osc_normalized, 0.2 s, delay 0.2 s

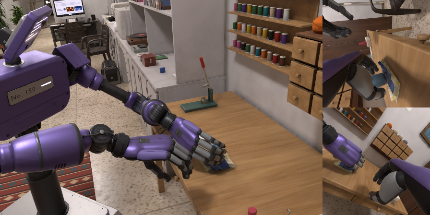R 956 -14 148, 35 24 -91, 74 52 42, 50, tips 26 44 218, 37 120 219, 7 120 219, -22 121 213, -48 124 191. L 1006 290 62, 69 52 -50, -60 80 0, 85, tips 26 -26 218, 37 -137 219, 7 -137 219, -22 -139 213, -48 -142 191. Camera 1422 -812 860, -48 77 -42, 86 50 -9

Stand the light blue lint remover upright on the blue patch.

[0.000, 0.000, 0.000, 0.000, 0.000, 0.000, 0.39, 0.000, 0.000, 0.000, 0.000, 0.000, 0.000, 0.000, 0.000, 0.000, 0.000, 0.000, 0.000, 0.000, 0.000, 0.000, -0.080, -0.061, 0.073, 0.000, 0.000, 0.000, -0.01, 0.000, 0.000, 0.000, 0.000, 0.000, 0.000, 0.000, 0.000, 0.000, 0.000, 0.000, 0.000, 0.000, 0.000, 0.000]
